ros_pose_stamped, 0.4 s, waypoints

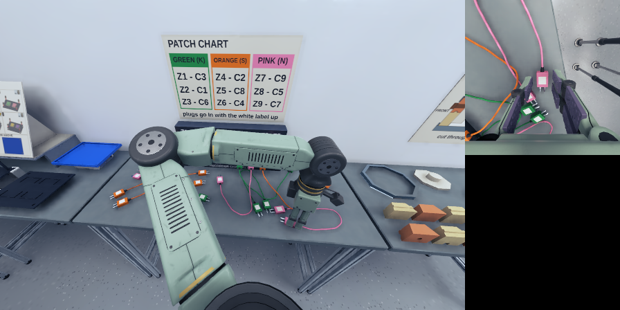R 549 -87 898, -1 0 -100, -100 7 1, 36. Base. Camera 238 26 1359, 75 23 -62, 30 -95 0
pose: {position: {x: 0.5494, y: -0.0866, z: 0.8983}, orientation: {x: 0.682, y: -0.731, z: -0.001, w: 0.004}}
gripper: {position: 0.0361}
base: {forward: 0.0000, left: 0.0000, turn_left: 0.000}

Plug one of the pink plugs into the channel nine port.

pose: {position: {x: 0.5497, y: -0.0866, z: 0.8705}, orientation: {x: 0.683, y: -0.731, z: 0.000, w: 0.004}}
